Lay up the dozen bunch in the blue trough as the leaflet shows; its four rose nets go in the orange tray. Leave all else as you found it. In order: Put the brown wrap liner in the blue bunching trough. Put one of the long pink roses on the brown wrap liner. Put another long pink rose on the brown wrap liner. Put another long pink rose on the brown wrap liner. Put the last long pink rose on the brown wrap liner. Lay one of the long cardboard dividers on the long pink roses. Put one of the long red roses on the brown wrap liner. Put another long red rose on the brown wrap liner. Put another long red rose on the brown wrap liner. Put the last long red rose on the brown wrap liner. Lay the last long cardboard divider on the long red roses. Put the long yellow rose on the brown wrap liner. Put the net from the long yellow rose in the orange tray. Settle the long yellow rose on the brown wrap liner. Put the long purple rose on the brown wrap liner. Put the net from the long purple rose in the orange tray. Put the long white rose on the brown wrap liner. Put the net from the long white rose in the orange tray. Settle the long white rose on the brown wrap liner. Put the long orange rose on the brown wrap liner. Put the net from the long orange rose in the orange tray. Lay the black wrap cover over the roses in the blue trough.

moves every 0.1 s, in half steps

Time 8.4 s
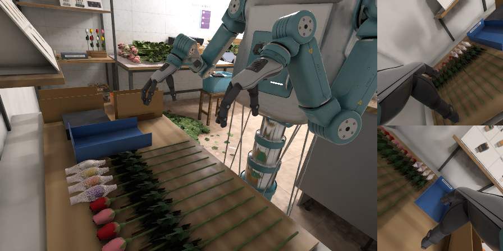C526 R478565436500600500417500444096t515488623i521606624m504606625e521545513 L534547364500600500583500556096t515512623i521394624m504394625e602553376

hold
Rt500506501i500494501m500494500
R500498500t500511501i500489501m500488500
Rt500511501i500488501m500488500
Rt500512500i500488500m500488500
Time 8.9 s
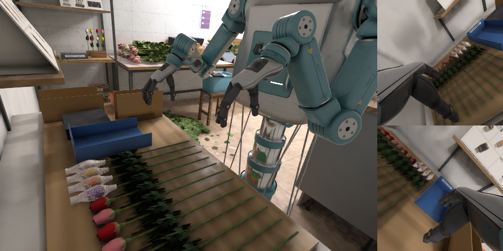C526 R478565436500600500417500444082t515498624i521595626m504596625e521545513 L534547364500600500583500556096t515512623i521394624m504394625e602553376

Rt500512500i500489500m500488500
Rt500512500i500489500m500488500
Rt500512500i500489500m500488500
Rt500511500i500489500m500488500
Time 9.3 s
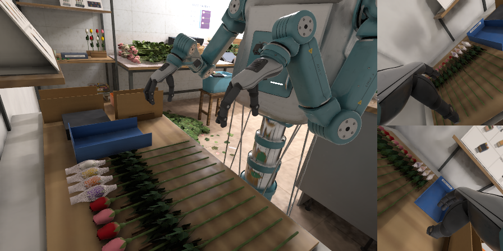C526 R478565436500600500417500444054t515512624i521581626m504581625e521545513 L534547364500600500583500556096t515512623i521394624m504394625e602553376

Rt500510500i500495500m500495500
Rt500502500i500494500m500495500
R500488500t500503500m500497500
R499474502t500500499i500498500m500499500
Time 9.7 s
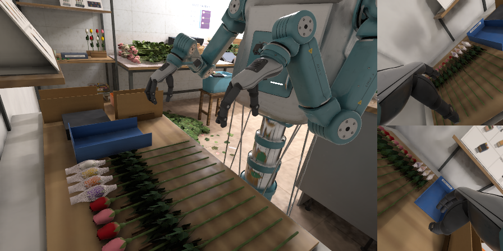C526 R478564436500600500417500444038t515519625i521573626m504573625e520545513 L534547364500600500583500556096t515512623i521394624m504394625e602553376

R499464502t501511498i500493498m500496499
R500462500t500502500i500499500m500499500
R500468500t500505499i500495499m500497499
R499476498t499497501i500503501m500501501
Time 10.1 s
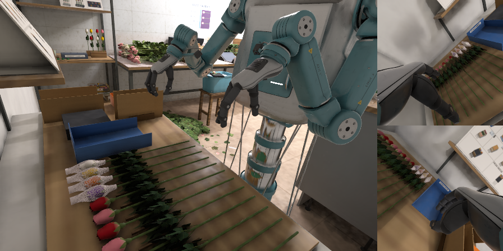C526 R478557436500600500417500444030t516525624i521569625m504571625e517544511 L534547364500600500583500556096t515512623i521394624m504394625e602553376

R499486498
hold
hold
hold
B500498500
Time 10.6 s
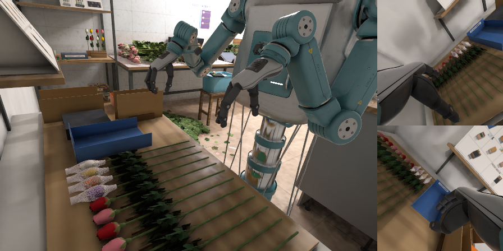C526 R478555436500600500417500444034t515523624i521571626m504572626e516543510 L534547364500600500583500556096t515512623i521394624m504394625e602553376

B499489499
B497475498
B494461498
B493451497
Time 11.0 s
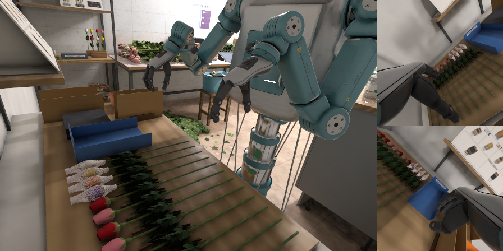C526 R474555442500600501417500444034t515523624i521571626m504572626e511543520 L530547370500600501583500556096t515512623i521394624m504394625e597553385

R499500504 B493446497
B493448497
B494454497
B495465497
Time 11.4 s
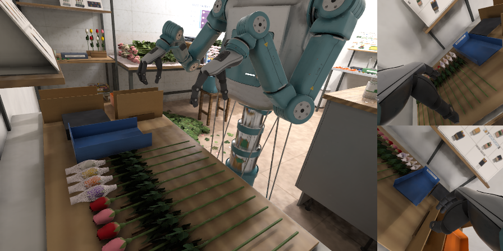C526 R464555466500600500417500445034t515523624i521571626m504572626e502543541 L519547393500600500583500555096t515512623i521394624m504394625e586553406

B497479499
B499493500
hold
hold
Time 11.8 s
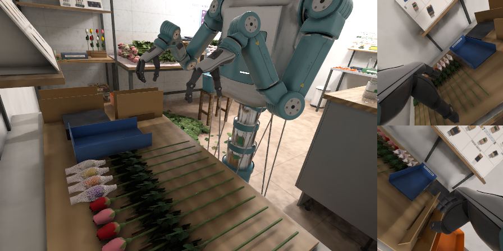C526 R460555473500600500416500445034t515523624i521571626m504572626e500543547 L515547400500600500584500555096t515512623i521394624m504394625e583553411

hold
hold
hold
hold
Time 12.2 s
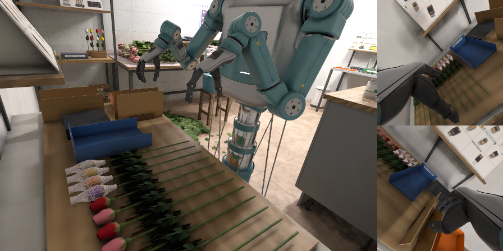C526 R460555473500600500416500445034t515523624i521571626m504572626e500543546 L515547400500600500584500555096t515512623i521394624m504394625e583553410

hold
R496500501500498500500
R492502500502496501500
R484504502507490502500e496500493
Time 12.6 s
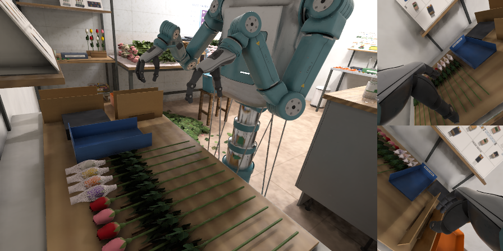C526 R460555473500600501417500444034t515523624i521571626m504572626e499543546 L515547400500600500584500555096t515512623i521394624m504394625e583553411

R476504502509486502500e495502489
R470504504511482503500e492500486
R462504506514478505500e490498486
R456506505514472505500e488496485
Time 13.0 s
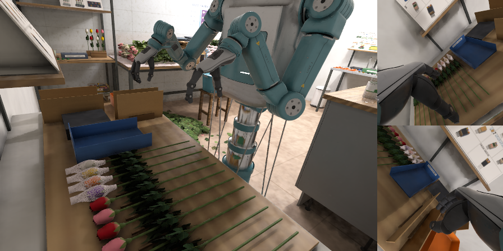C526 R453556474496600509425503434034t515523624i521571626m504572626e498543544 L515547400500600500584500555096t515512623i521394624m504394625e583553411

R448506507514470505500e485496481
R444506508514466507500e484496479
R442504507512462507500e484494477
R438504508512458507500e481494476
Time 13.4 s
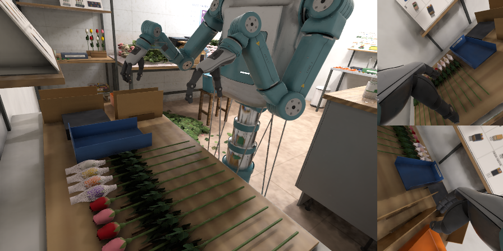C526 R443557475490598517441508420034t515523624i521571626m504572626e494542539 L515547400500600500584500555096t515512623i521394624m504394625e583553411

R436502509511456510500e481492474
R436502509507454511500e481492474
R436502507504452514500e481490474
R437502504502450516500e481490474
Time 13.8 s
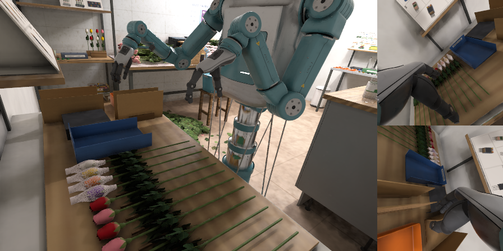C526 R427558477476596516474510404034t515523624i521571626m504572626e490540534 L515547400500600500584500555096t515512623i521394624m504394625e583553411

R438500500498452517500e480488472
R441500497495452520500e480486472
R445500494493454522500e483486474
R448498491492456523500e481486476
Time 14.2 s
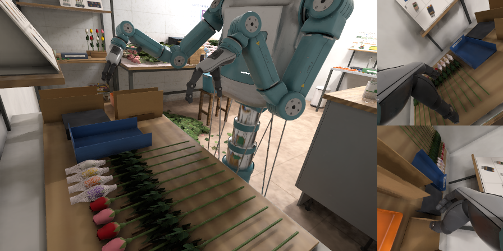C526 R414558476460592502508506400034t515523624i521571626m504572626e486537528 L515547400500600500584500555096t515512623i521394624m504394625e583553411

R453498487490460525500e483486475
R457496486488464526500e486486477
R463494485486466526500e486486479
R466494482486470526500e487488481
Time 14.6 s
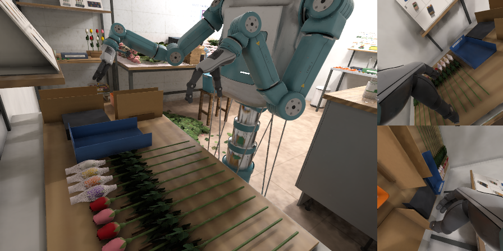C526 R404557472447582481534500406034t515523624i521571626m504572626e482534523 L515547400500600500584500555096t515512623i521394624m504394625e583553411

R471496483488476526500e489488482
R475496484490480523500e492488484
R481494484491482521500e493490487
R484494488492486517500e493494489
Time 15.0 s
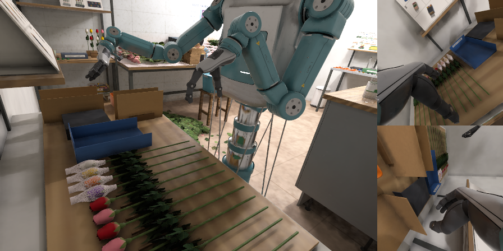C526 R398555467438570465549500413034t515523624i521571626m504572626e480531519 L515547400500600500584500555096t515512623i521394624m504394625e583553411

R487496489493490514500e496494491
R492496492494494510500
hold
hold
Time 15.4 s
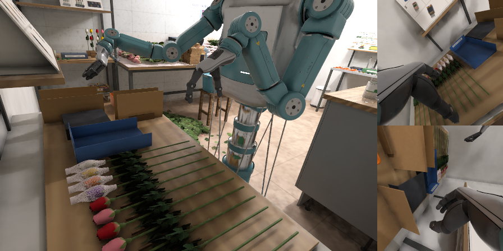C526 R396554465435564459554500416034t515523624i521571626m504572626e480530518 L515547400500600500584500555096t515512623i521394624m504394625e583553411

hold
hold
hold
R500508500e498506507 L500506500e499506504
R499522498e496520518 L500520500e497522511
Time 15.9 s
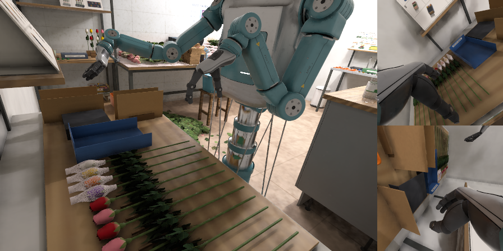C526 R396555465435564459554500416034t515523624i521571626m504572626e480531518 L515547400500600500584500555096t515512623i521394624m504394625e583553411

R498540501e494536524 L500538500e496538516
R498550501e494546524 L498550501e498548517
R500552500e495548522 L498552501e501550518
R500546500e495546520 L500546500e498546517
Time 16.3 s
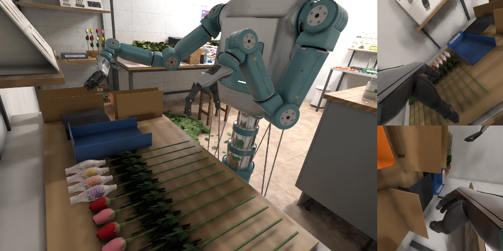C526 R396566465435564459553500416034t515523624i521571626m504572626e478540523 L515558400500600500584500555096t515512623i521394624m504394625e584562415

R500536500e493542520 L500536500e489544513
R500520500e493536520 L500522500e480536511
Re495518514 Le486518510
R501498502
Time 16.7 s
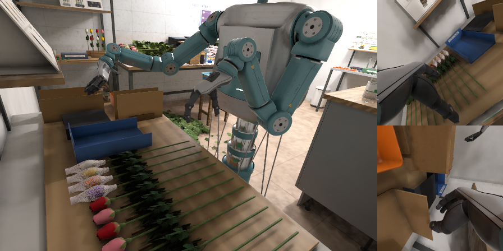C526 R396570465435564459553500415034t515523624i521571626m504572626e477547527 L515562400500600500584500555096t515512623i521394624m504394625e581570417

hold
L502502499
hold
R499510498500498500500t500501500i500498500m500498500
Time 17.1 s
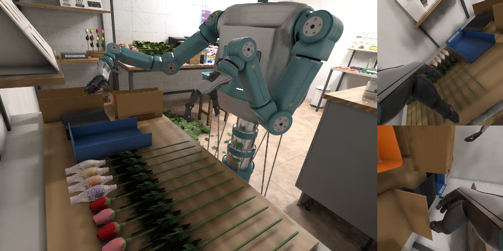C526 R396570465435564459554500416034t515523624i521571626m504572626e477547527 L515562400500600500584500555096t515512623i521394624m504394625e581569417

R497526495t501509499i500494499m500496499
R492538492500498500500t500502500i500497500m500497500
R487542491t500504500i500495500m500494500
R488538493t500503500i500496500m500495500
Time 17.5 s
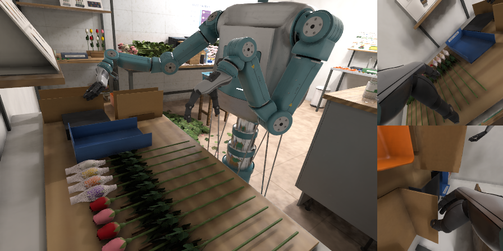C526 R395576464436564458555500416025t515527624i521567625m504568626e476546524 L515562400500600500584500555096t515512623i521394624m504394625e581569417

R490530494i500496500m500495500
R493522496t500504500i500495500m500494500
R495512497t500503500i500495500m500495500
Rt500503500i500495500m500494500
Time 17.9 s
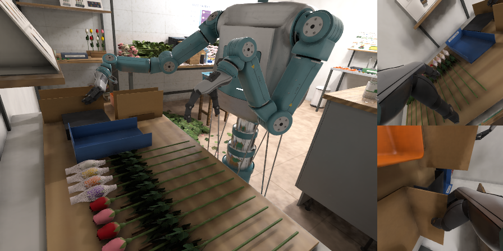C526 R393581463436564458555500416013t516532624i521560625m504560626e475544522 L515562400500600500584500555096t515512623i521394624m504394625e581569417

R500502500t500504500i500495500m500494500
Ri500495500m500494500
Rt499504500i500494500m500494499
Rt499504500i500494499m500495499
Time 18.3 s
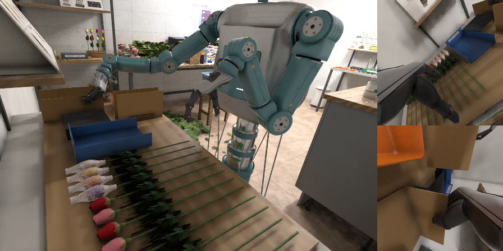C526 R393582463436564458555500416002t515535624i521554626m504553625e475544522 L515562400500600500584500555096t515512623i521394624m504394625e581569417

Rt500504500i500495500
Rt500504499i500497499m500499499
R501490502t502517493i499489495m500495497 L499502498500504500500t500498500i500501500m500501500
R501468504t504529486i498481489m501490494 L498506492498512501500t500492502i500505501m500503500e513500470
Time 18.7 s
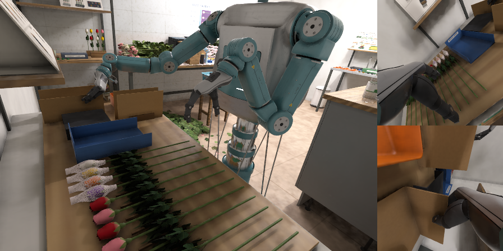C526 R393580463436564458555500416000t515537624i521549625m504551625e475545522 L515562399500600500585500553096t515511623i521396625m504394625e581569417

R501442504t505534482i498480488m501489494 L498510484498520501500t500497501i500504501m500504500e523500446
R500418500t505535482i498479488m501488494 L497512480498528501500t500493502i500506502m500502501e531496436
R506408490t504533483 L496514476498534501500t500484502i500510502m500504500e537492430
R521414470i498477488 L498516476496538501500t500497500i500504500m500504500e542488425
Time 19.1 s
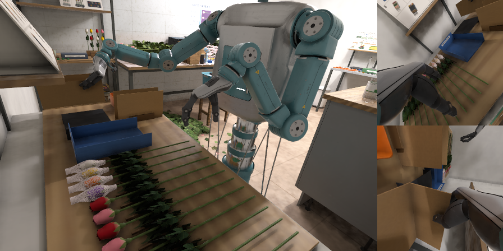C526 R393565463436564458555500416000t515539623i521551625m503550624e474543525 L515565396500600498593501537087t515502626i521403627m504398626e587568404

R537434445 L500518475496538501500t500501499i500501499m500509500e539488438
R549464425 L499516473499538502500t500504499i500499499m500505500
R557488417 L499516471498538501500t500499499i500502499m500504500
R562498413498498501500 L499518471496538501500i500503500m500504500
